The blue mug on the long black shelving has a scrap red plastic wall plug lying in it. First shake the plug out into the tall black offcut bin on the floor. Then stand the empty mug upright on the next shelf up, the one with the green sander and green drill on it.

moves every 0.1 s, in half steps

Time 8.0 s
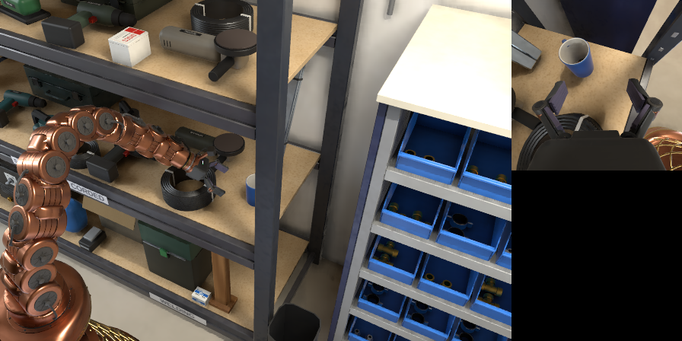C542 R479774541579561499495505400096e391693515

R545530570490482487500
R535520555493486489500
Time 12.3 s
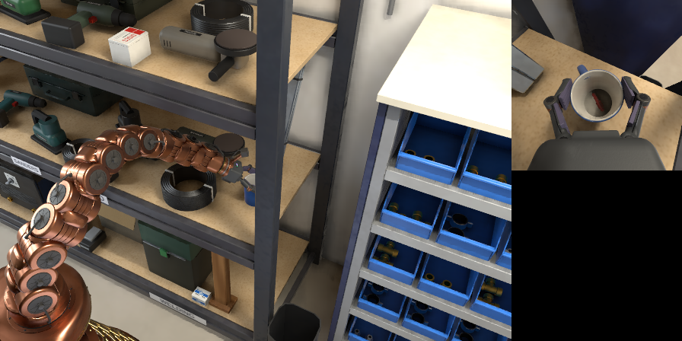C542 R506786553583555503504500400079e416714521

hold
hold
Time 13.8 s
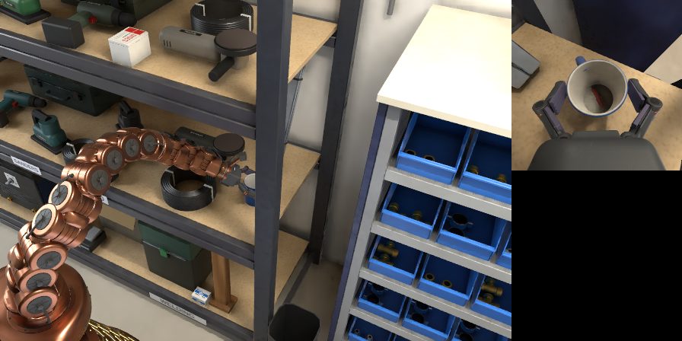C542 R504790553583555503504500400096e415717522

R496506499
R498502500
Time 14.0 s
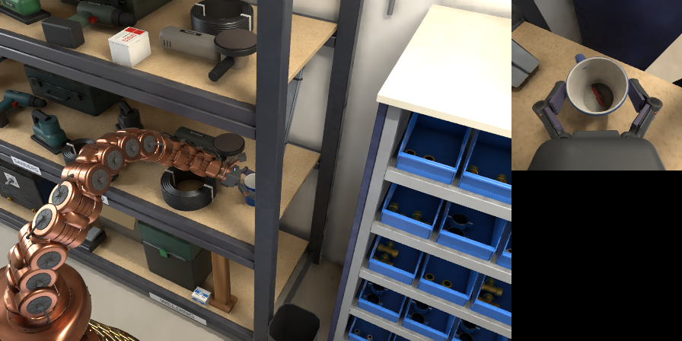C542 R504791553583555503504500400096e415717522

hold
hold
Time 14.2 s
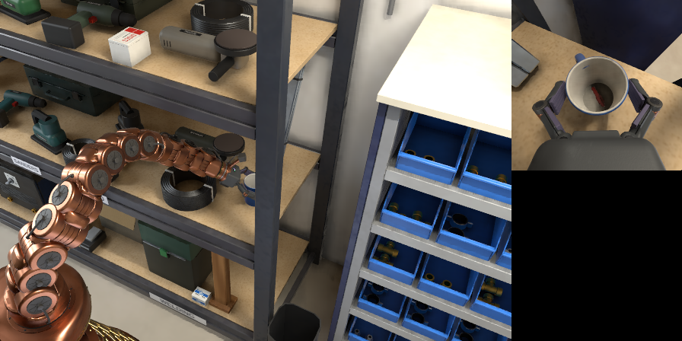C542 R504791553583555503504500400096e415717522

R500500500500500500472
hold
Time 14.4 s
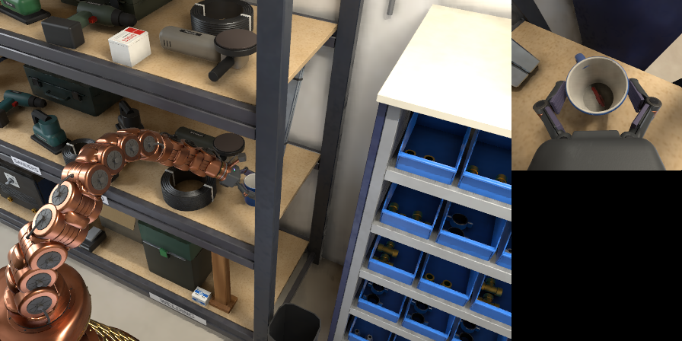C542 R504791553583555503504500400092e415717522

hold
hold
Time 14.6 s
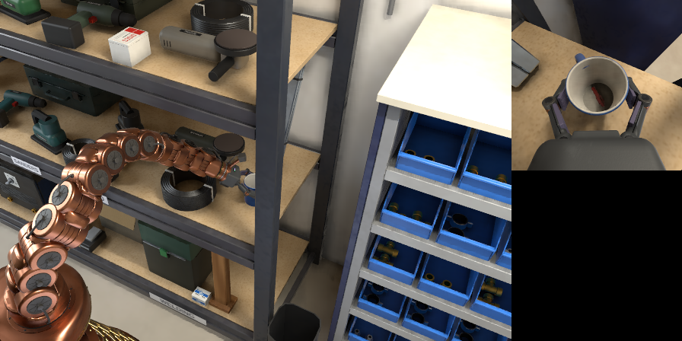C542 R504791553583555503504500400077e415717522

hold
hold
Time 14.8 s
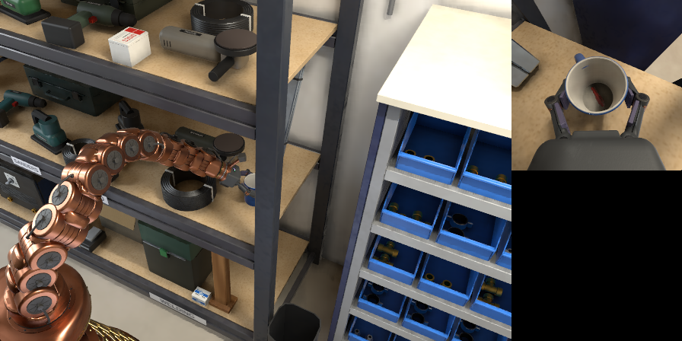C542 R504791553583555503504500400077e415717522

hold
hold
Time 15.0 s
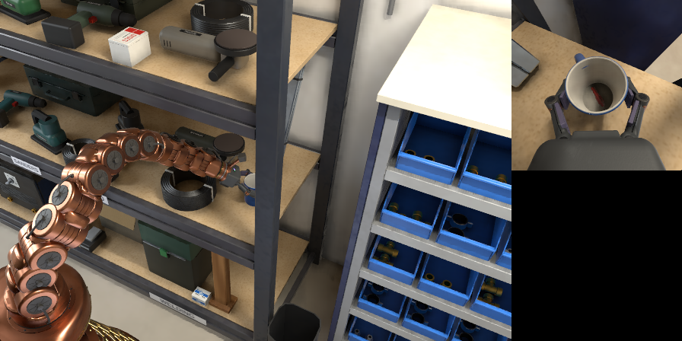C542 R504791553583555503504500400077e415717522

hold
R500490500
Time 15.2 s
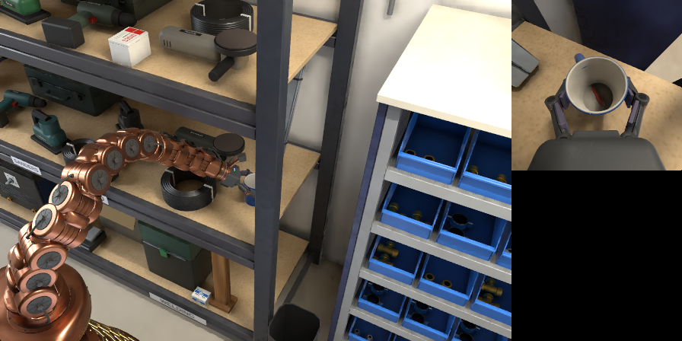C542 R504791553583555503504500400077e415717522

R500476500
R500470500
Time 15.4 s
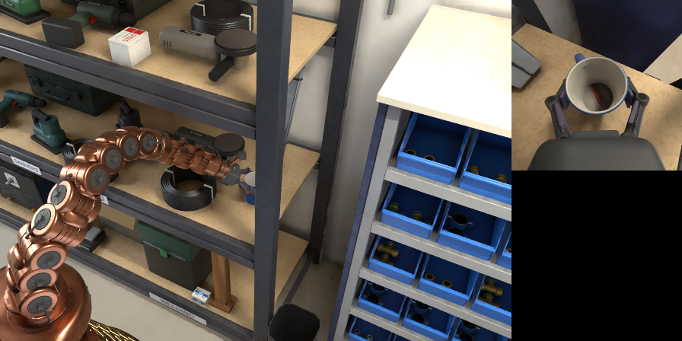C542 R504789553583555503504500400077e415716522

R498474500
R500484500
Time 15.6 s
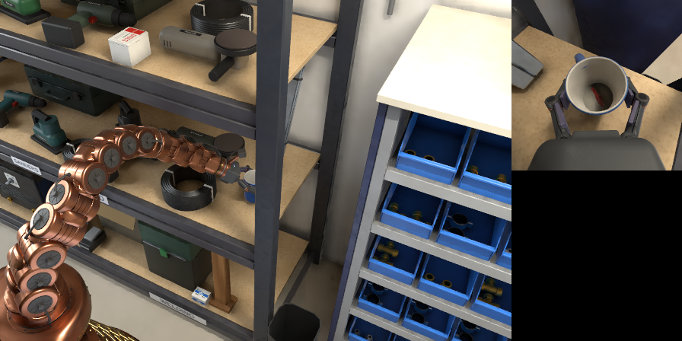C542 R504786553583555503504500400077e415714522

R500492500
hold
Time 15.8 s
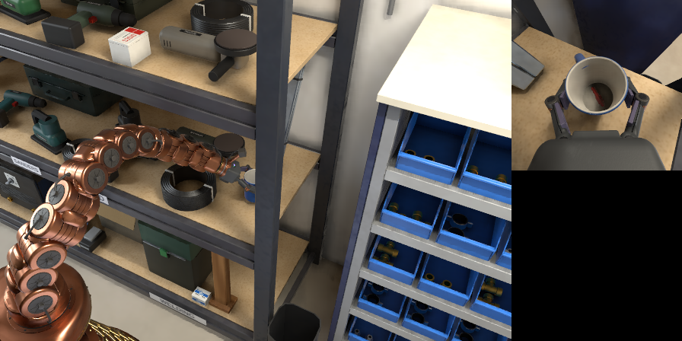C542 R504786553583555503504500400077e415713522

hold
R491490477500502502500
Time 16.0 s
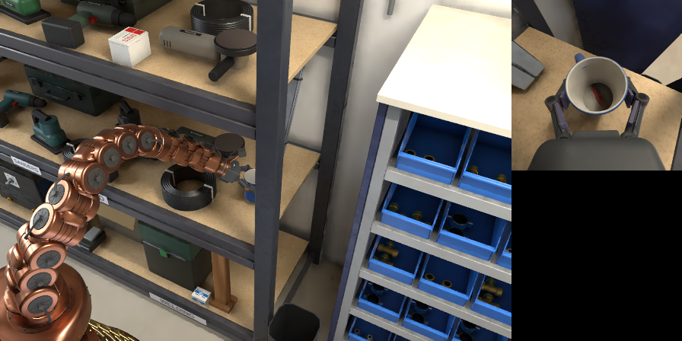C542 R503786553583555503504500400077e414713522

R480482451499504504500
R467472427499506508500
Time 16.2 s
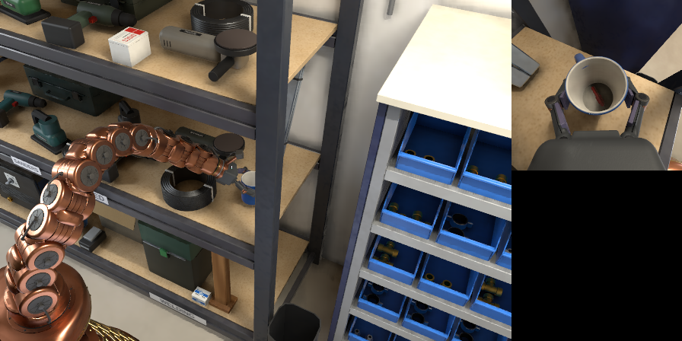C542 R501784548583556503503500400077e412710520

R459468414497510510500
R452460405497510508500
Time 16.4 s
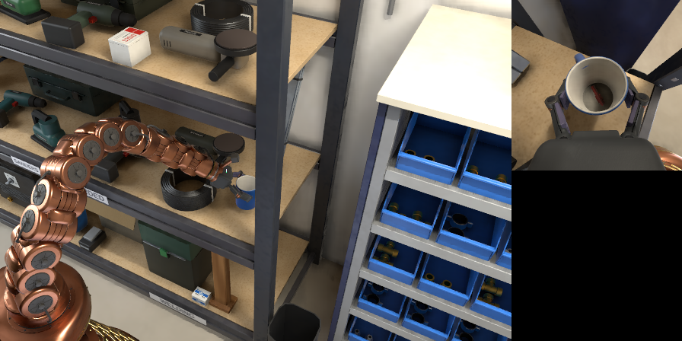C542 R497780539581558500501500400077e407703516

R451464407495508507500
R452466405495508507500
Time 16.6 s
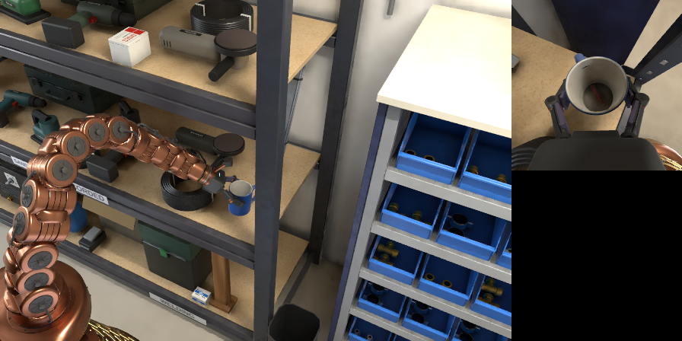C542 R490776526580560497498498400077e401697511

R454468405497510508500
R456472402497510510500
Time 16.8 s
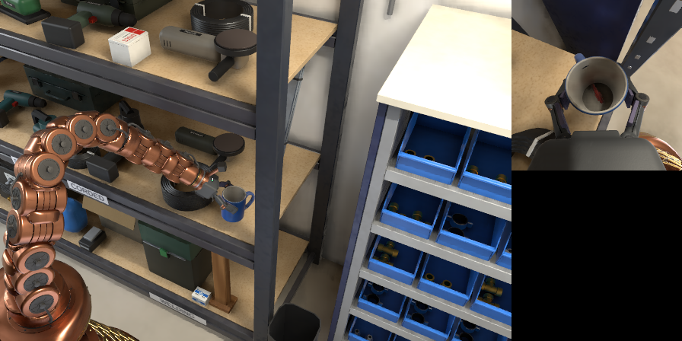C542 R486773518578562495496497400077e396692507

R460474400497508510500
R467480397499508508500
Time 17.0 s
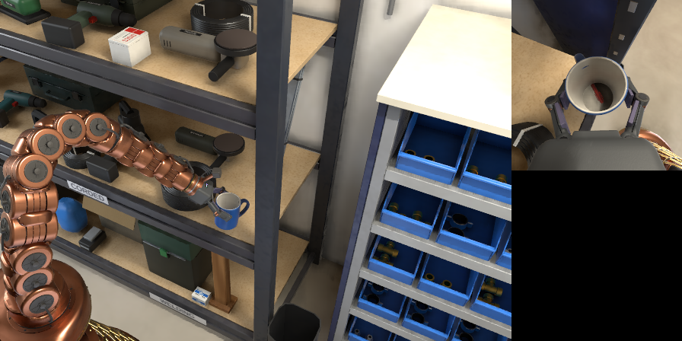C542 R481770504576565492493497400077e393687501

R471488393499508510500
R485496393501508510500
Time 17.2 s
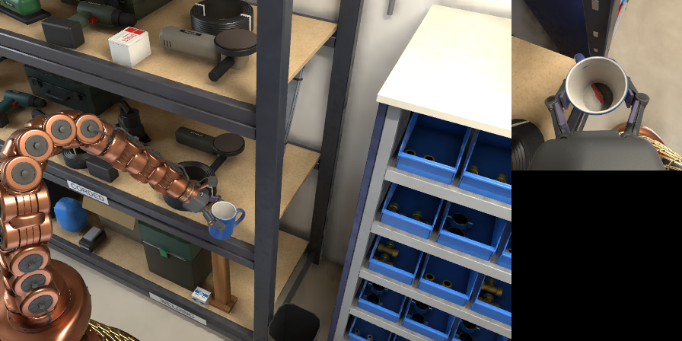C542 R478769493574567491491496400077e390684495

R500508389502508512500
R523520398506506515500
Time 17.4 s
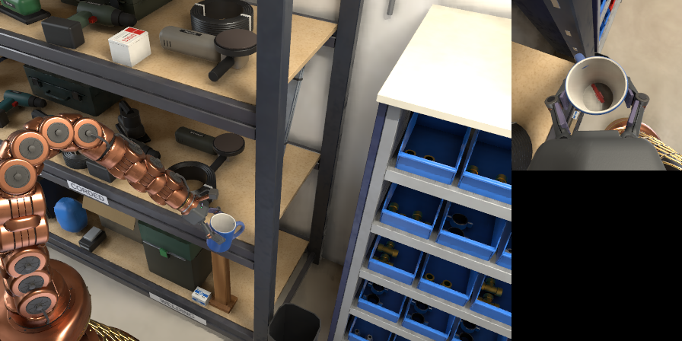C542 R479770481570571490488498401077e392682488

R540530404510504515500
R557542421514500514500
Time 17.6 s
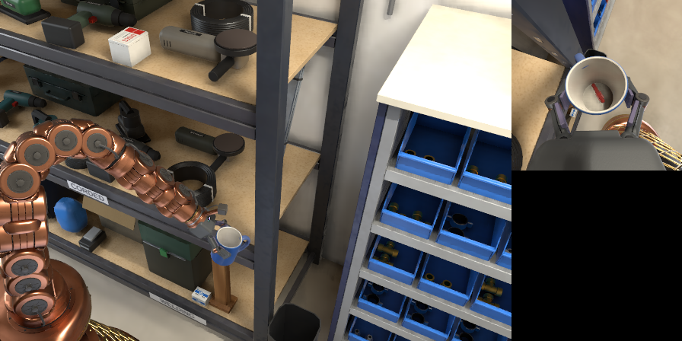C542 R483773474566574491487500401077e401681480

R569546434517498510500
R577552447521496509500
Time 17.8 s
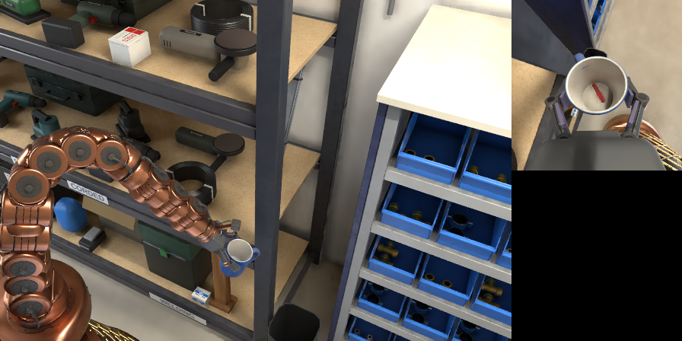C542 R492780465562578498488507401077e412683472

R580556458521494507500
R581560466526490505500
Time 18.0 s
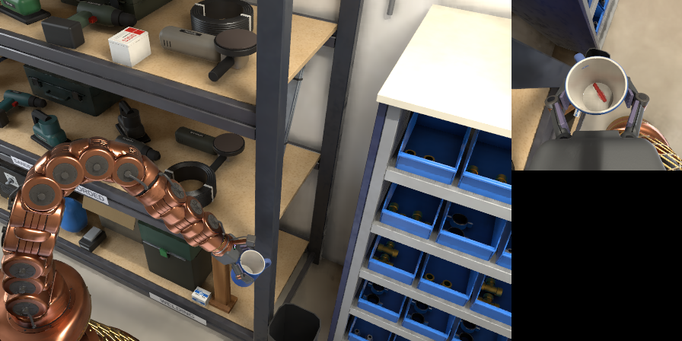C542 R501787460560580505490514402077e424687463

R580564474528490504500
R576568486530490502500
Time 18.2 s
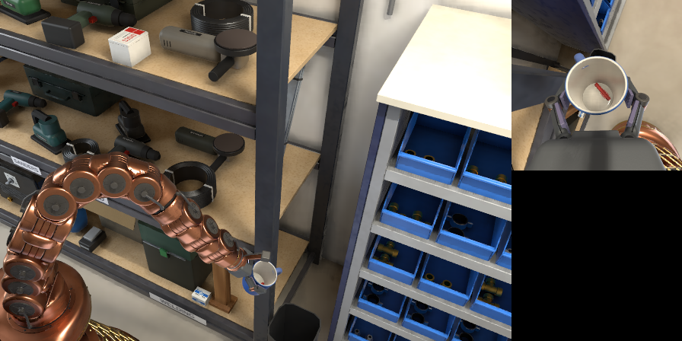C542 R510794458558580516492524403077e435693454

R575570496530488500500
R568574501533490498500
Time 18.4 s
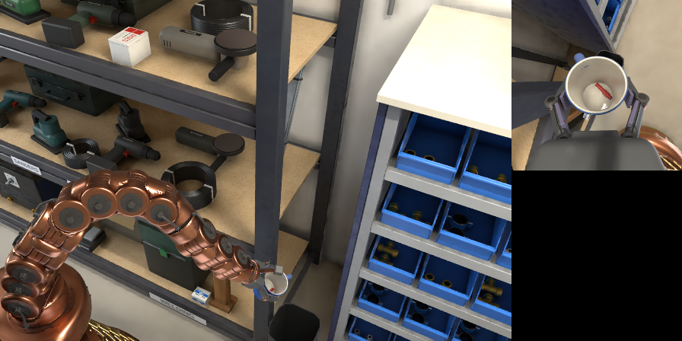C542 R516801457557579524495532405077e445702447

R565572508533490496500
R557574511533490496500
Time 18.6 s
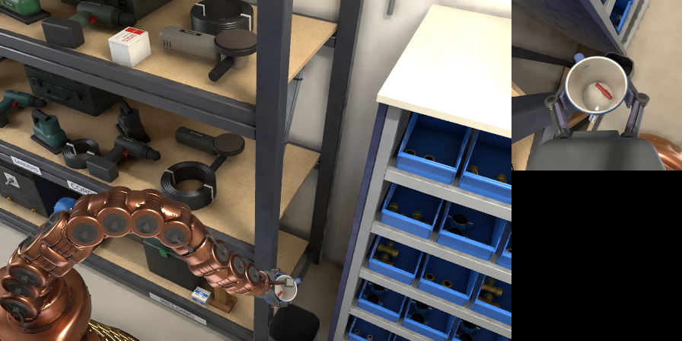C542 R525811458556574538500545411077e454712439

R553572515531492496500
R546570518531494494500
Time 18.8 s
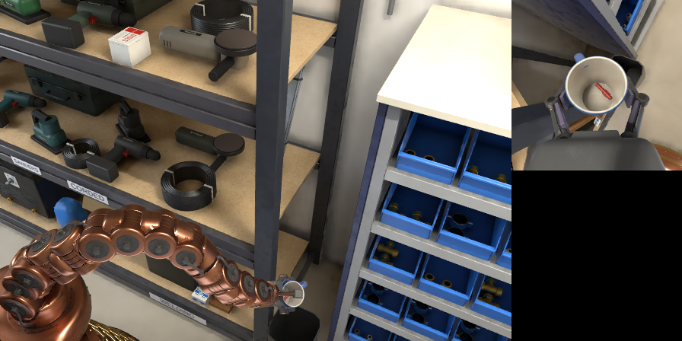C542 R530817459556570545502553415077e460723432

R542570519529496494500
R542568519527496491500
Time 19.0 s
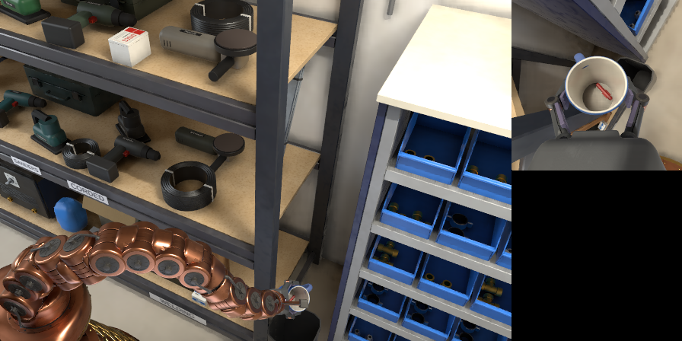C542 R536827461556562554505563423077e465735426

R535568523528496489500
R533566522528498489500
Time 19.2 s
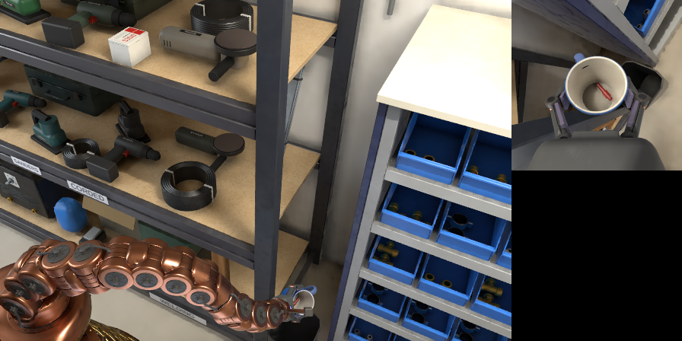C542 R540835463557555561508570429077e469747422

R527566524528498489500
R525566525526498489500
